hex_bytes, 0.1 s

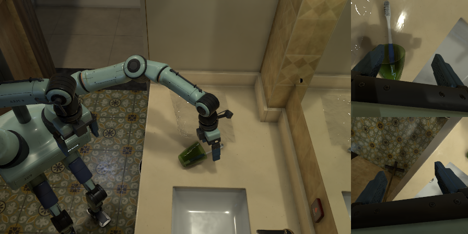R -281 827 593, 0 100 0, 73 0 69, 94. L 146 1073 741, 13 98 -12, 32 -16 -94, 94. Camera 1961, 1 77 64, 100 -1 0

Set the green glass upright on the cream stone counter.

80080080080080080000077F7A77E286D79C795000
